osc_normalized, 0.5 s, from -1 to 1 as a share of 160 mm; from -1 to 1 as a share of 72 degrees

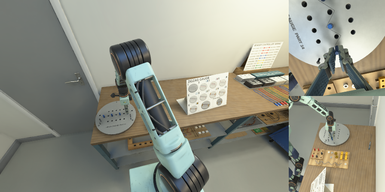R 518 157 53, 0 0 -100, 100 -1 0, 10. Base. Camera 1 118 694, 71 -14 -69, -20 -98 0

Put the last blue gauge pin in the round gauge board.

[0.000, 0.000, -0.067, 0.000, 0.000, 0.000, 1.00, 0.000, 0.000, 0.000]
